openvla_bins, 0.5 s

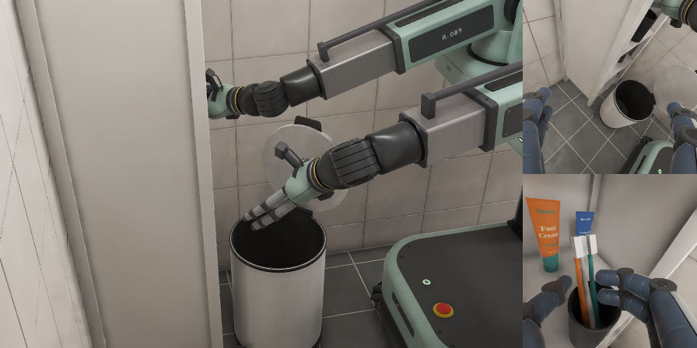R -172 -158 1522, -78 -2 62, 44 -73 53, 29, tips 0 -52 145, 12 -6 133, -12 -6 133. L 30 33 1230, -46 21 87, 58 -66 47, 126, tips 0 75 145, 12 -74 147, -12 -74 147. Camera 1448, -1 -82 -57

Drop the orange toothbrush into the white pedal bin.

111 135 130 128 127 127 52 128 128 128 128 128 128 128 128 128 128 128 128 128 128 128 255 128 128 128 128 128 128 128 128 128
